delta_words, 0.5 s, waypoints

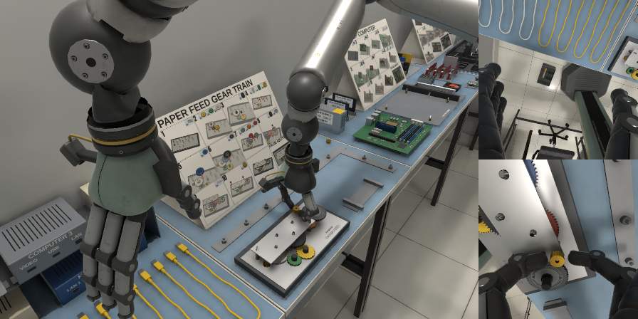R 108 572 631, 0 100 0, -51 0 86, 21, tips 0 -21 129, 23 103 129, 0 18 131, -23 102 129. L -114 307 286, 0 100 0, 49 0 87, 126, tips 0 76 145, 23 -74 147, 0 -74 147, -23 -74 147. Base. Camera 1426, -3 55 84, 100 5 0

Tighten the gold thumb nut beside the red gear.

R up 1 ccw 14 open 1t500500500i500500500m500501500r500500500 L up 1 tipaway 0 B500500500
